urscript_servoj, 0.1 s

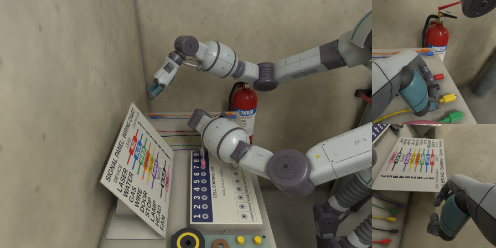R joints 64 30 -24 85 58 -69 -58, 893 -227 244, 54 -11 -83, 33 94 10, 9, tips 24 37 133, 26 79 136, 9 54 92. L joints 70 3 -72 64 102 -75 -29, 543 -267 4, -62 0 -79, 1 100 0, 8, tips 24 -38 133, 26 -78 135, 9 -54 92. Torso joints 529. Base. Camera 703 747 761, 5 -83 -56, -100 -4 -3
servoj([1.1207, 0.5253, -0.4225, 1.4904, 1.0185, -1.2055, -1.0096]) # right
rq_move(236) # right
set_thumb([0.024, 0.037, 0.133]) # right
set_index([0.026, 0.079, 0.136]) # right
set_middle([0.009, 0.054, 0.092]) # right
servoj([1.2192, 0.0447, -1.2591, 1.1134, 1.7823, -1.3080, -0.5074]) # left
rq_move(238) # left
set_thumb([0.024, -0.038, 0.133]) # left
set_index([0.026, -0.078, 0.135]) # left
set_middle([0.009, -0.054, 0.092]) # left
set_torso([0.529])
set_base([0.000, 0.000, 0.0000])

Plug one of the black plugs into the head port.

set_middle([0.009, 0.054, 0.093]) # right
servoj([1.2187, 0.0338, -1.2566, 1.0835, 1.7863, -1.3172, -0.5211]) # left
rq_move(239) # left
set_index([0.025, -0.078, 0.136]) # left
set_middle([0.009, -0.054, 0.093]) # left
set_base([0.000, 0.000, -0.0001])
